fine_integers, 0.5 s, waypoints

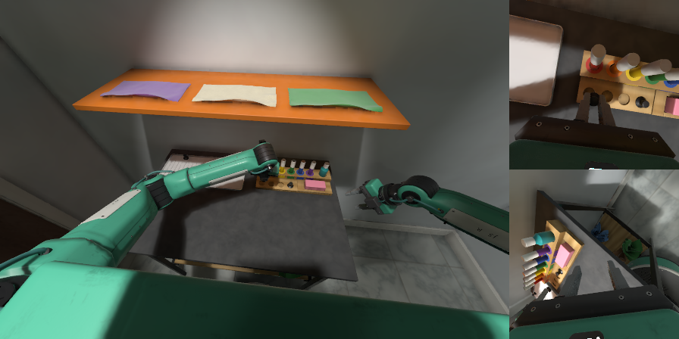R 513 -342 94, 35 35 -87, -62 -61 -50, 50. L 613 11 73, 34 0 -94, -1 -100 0, 16. Base. Head 6 49. Camera 133 6 669, 65 7 -75, 10 -100 0
51342,-34242,9438,-24442,10219,-2666,5036,61299,1065,7341,30903,-94,5452,1586,0,0,0,995,8492

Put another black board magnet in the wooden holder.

51360,-34201,9445,-24437,10213,-2666,5036,61534,-6731,6026,30966,-207,5505,1236,18,-25,-1,991,8486
